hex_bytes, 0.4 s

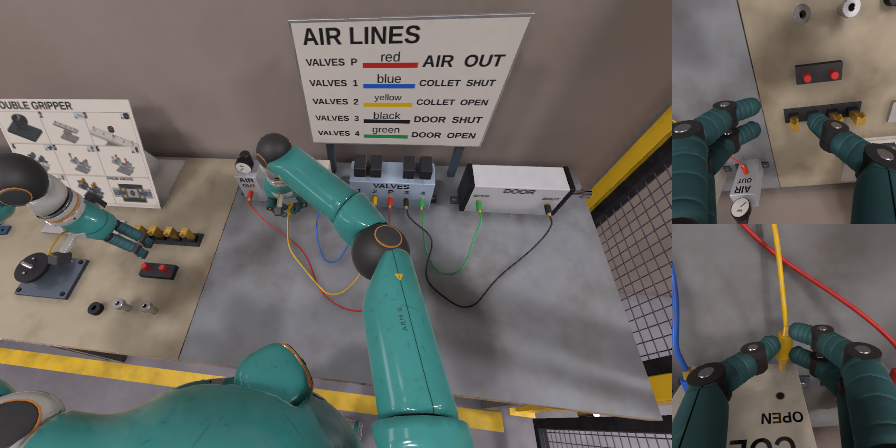R -183 686 479, -9 99 8, -100 -9 0, 6, tips 0 -12 145, 12 12 147, -12 11 146. L -457 531 302, 3 99 10, -96 0 29, 40, tips 0 29 145, 12 -28 147, -12 -28 146. Base. Camera 732, -7 85 53, 100 8 0

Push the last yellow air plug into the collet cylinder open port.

8037F778A74E7E9811FFF8007F38088008008008007F27F5800800800800800800AF6800800800800800800800800800800800800
